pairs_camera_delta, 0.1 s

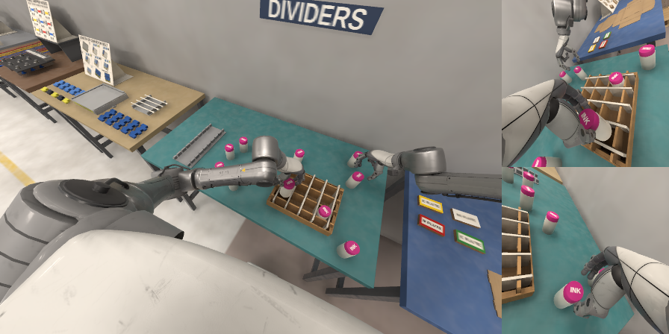R 503 18 745, 1 59 81, -26 -78 57, 56, tips 13 15 134, 26 87 136, 7 87 135, -11 44 71. L 152 63 666, 0 59 81, -97 21 -15, 38, tips 14 -25 134, 26 -79 135, 7 -79 135, -12 -47 60. Base. Camera 734, 0 -59 -81

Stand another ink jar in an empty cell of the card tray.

R: position x=-2 y=+8 z=+11 grip=-1 thumb thumb_x=+0 thumb_y=+0 thumb_z=+0 index index_x=+0 index_y=+0 index_z=+0 middle middle_x=+0 middle_y=+0 middle_z=+0 ring ring_x=+0 ring_y=+0 ring_z=-1 | L: position x=-3 y=+2 z=+3 rotation rx=+0.5 ry=+1.2 rz=-0.9 grip=-15 thumb thumb_x=+0 thumb_y=-22 thumb_z=-6 index index_x=-2 index_y=+12 index_z=-3 middle middle_x=+0 middle_y=+11 middle_z=-4 ring ring_x=+0 ring_y=+0 ring_z=+0 | base forward=+0 left=+0 turn_left=+0.0
